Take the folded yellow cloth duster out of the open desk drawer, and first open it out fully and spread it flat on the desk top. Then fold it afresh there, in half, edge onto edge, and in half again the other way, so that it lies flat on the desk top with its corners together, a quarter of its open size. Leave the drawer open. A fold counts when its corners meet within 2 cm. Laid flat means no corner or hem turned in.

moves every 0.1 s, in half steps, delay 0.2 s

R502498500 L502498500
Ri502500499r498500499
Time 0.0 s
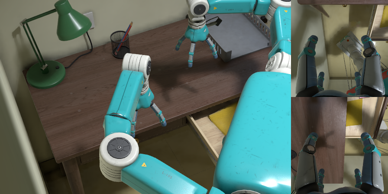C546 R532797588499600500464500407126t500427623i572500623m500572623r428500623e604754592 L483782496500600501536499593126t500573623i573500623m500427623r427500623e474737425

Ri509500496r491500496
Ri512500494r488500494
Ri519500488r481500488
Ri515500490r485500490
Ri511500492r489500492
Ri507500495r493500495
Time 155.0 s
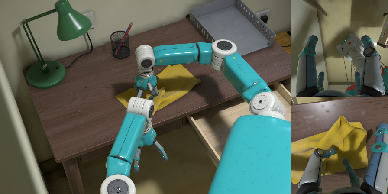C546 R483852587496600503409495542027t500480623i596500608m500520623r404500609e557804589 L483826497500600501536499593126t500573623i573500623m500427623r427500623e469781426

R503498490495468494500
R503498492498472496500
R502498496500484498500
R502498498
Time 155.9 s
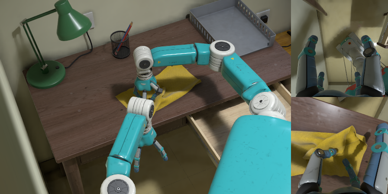C546 R484852584500600500401500511026t500481623i596500608m500520623r404500609e556804589 L483826497500600501536499593126t500573623i573500623m500427623r427500623e469781426

R500506498
R500506498
R500506498
R500506498
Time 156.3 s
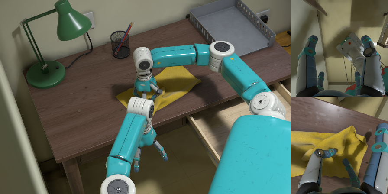C546 R483854584500600500401500511026t500481623i596500608m500520623r404500609e555805588 L483826497500600501536499593126t500573623i573500623m500427623r427500623e469781426

R500506498
R500504498
R500504498
R502506498
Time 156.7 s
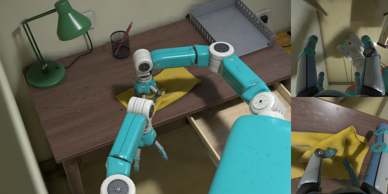C546 R483856583500600500401500511026t500481623i596500608m500520623r404500609e555806588 L483826497500600501536499593126t500573623i573500623m500427623r427500623e469781426

R502506498
R502504500
R502504500
R502506500
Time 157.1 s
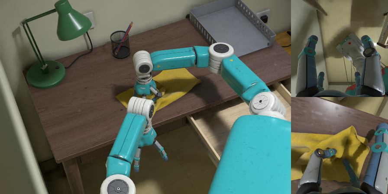C546 R483857583500600500401500511026t500481623i596500608m500520623r404500609e555807588 L483826497500600501536499593126t500573623i573500623m500427623r427500623e469781426

R502506498
R502496500
R500496500t500499500
hold
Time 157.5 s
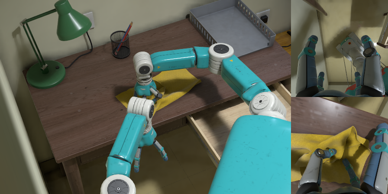C546 R483858583500600500401500511026t500481623i596500608m500520623r404500609e555807588 L483826496500600501536499593126t500573623i573500623m500427623r427500623e469781426

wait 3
R502498500t500501500m500498500
R504500500t500505500m500494500
R506500499500500498500
R508498497t500505500m500494499
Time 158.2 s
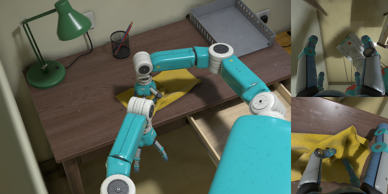C546 R483858583500600500401500511026t500480623i596500608m500520623r404500609e555807588 L483826497500600501536499593126t500573623i573500623m500427623r427500623e469781426

R506498497t500505500m500494499
R508498499t500505500m500494500
R508498499500500502500t500505500
R508498499500500504500t500505500m500495500
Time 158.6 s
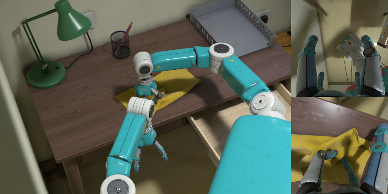C546 R484858583501600500401501511014t500486623i596500608m500513623r404500609e556807588 L483826497500600501536499593126t500573623i573500623m500427623r427500623e469781426

R508498499501500506500t500505500m500494499
R508498499501500506500t500505500m500494499
R506498499501500506500t500505500m500494501
Rt500505500m500493502
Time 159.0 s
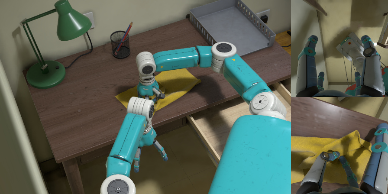C546 R485858583499600500401499511002t500492623i596500608m500508623r404500609e558807589 L483826497500600501536499593126t500573623i573500623m500427623r427500623e469781426

R502500500500500502500t500506499m500491500
Rt500504498m500493497
Rt500507496i498500502m500487494r501500501
Rt500510494i496500503m500482491r504500503
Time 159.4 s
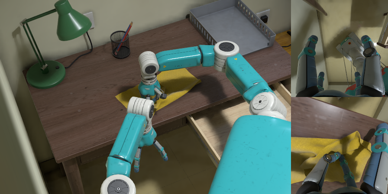C546 R486858583496600501401496511000t500496624i596500608m500505627r404500609e560806590 L483826496500600501536499593126t500573623i573500623m500427623r427500623e469781426

Rt500511493i495500504m500480489r506500505
Ri495500504
Ri495500504m500480489r505500504
Ri495500504r505500504
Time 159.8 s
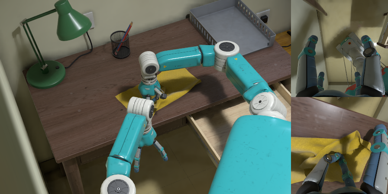C546 R486858583495600501401495511000t500496624i594500610m500504627r407500611e561807590 L483826496500600501536499593126t500573623i573500623m500427623r427500623e469781426

Rt500511494i494500504r506500504
Ri494500504
Ri494500503
Ri494500503r504500502
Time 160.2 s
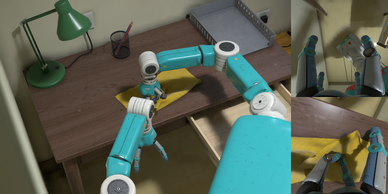C546 R486858583495600501401495511000t500496623i587500615m500504627r413500616e561807590 L483826496500600501536499593126t500573623i573500623m500427623r427500623e469781426

Ri494500503r504500502
R502500500r504500502
R500496500i497500502r504500502
R496490502i497500502r504500502
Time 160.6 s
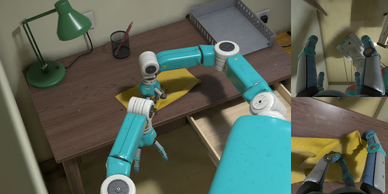C546 R486858583495600501401495511000t500496624i580500619m500504627r419500619e561807590 L483826496500600501536499593126t500573623i573500623m500427623r427500623e469781426

R494486503i497500502r504500502
R494484503
R492482503r502500501
R486482505
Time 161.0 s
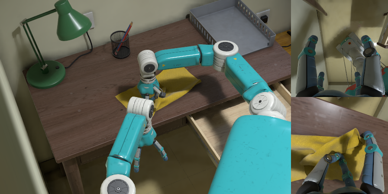C546 R485856583496600500401496511000t500497624i576500621m500504627r423500621e560806590 L483826497500600501536499593126t500573623i573500623m500427623r427500623e469781426

R482482506
R486486503r501500500
R494492503
Rt500501499i508500496m500498496r492500496
